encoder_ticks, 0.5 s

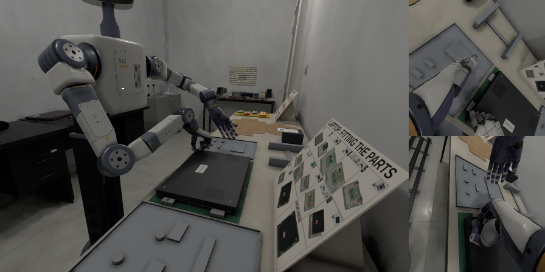R joints 28 5 -64 106 21 -74 11, 381 152 20, 2 2 -100, 50 87 3, 10, tips 18 30 107, 18 63 108, 6 45 70, -9 41 62, -21 41 56. L joints 6 77 -29 127 53 -43 129, 465 256 110, 30 -81 -50, -54 -58 61, 30, tips 56 -104 74, 27 -143 97, 4 -154 102, -18 -145 97, -40 -123 85. Torso joints 719. Base. Camera 688 -690 380, -31 90 -30, 94 33 3
2362,2102,1324,3251,2288,1204,2175,10,18,30,107,18,63,108,6,45,70,-9,41,62,-21,41,56,2118,2930,1722,3492,2647,1563,3513,30,56,-104,74,27,-143,97,4,-154,102,-18,-145,97,-40,-123,85,719,0,0,2048

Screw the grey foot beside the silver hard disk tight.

2361,2100,1322,3249,2286,1206,2176,13,6,28,106,29,65,108,6,45,70,-9,41,62,-21,41,56,2118,2930,1722,3492,2647,1563,3513,29,57,-104,74,27,-143,97,4,-153,103,-18,-145,98,-40,-122,85,719,0,0,2048
